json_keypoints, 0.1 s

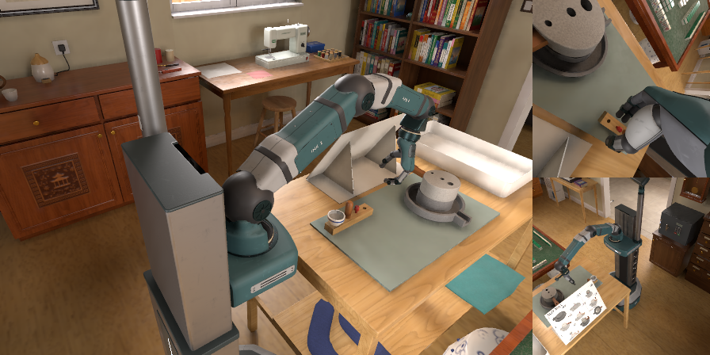R 648 82 949, -21 58 -79, -20 -81 -55, 38, tips 15 20 124, 21 73 125, 4 73 125. Base. Camera -245 -521 1593, 47 69 -56, 83 -55 1
{"arm": {"points": [673.0, 12.7, 1042.9, 653.7, 106.0, 964.3, 641.9, 58.9, 932.7], "thumb": [14.8, 20.1, 124.4], "index": [20.7, 72.9, 125.3], "middle": [4.2, 73.1, 125.2]}, "base": [0.0, 0.0, 0.000]}

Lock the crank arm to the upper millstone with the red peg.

{"arm": {"points": [640.4, 19.8, 1034.1, 625.1, 107.7, 948.7, 599.1, 61.4, 925.4], "thumb": [14.6, 20.2, 124.4]}}
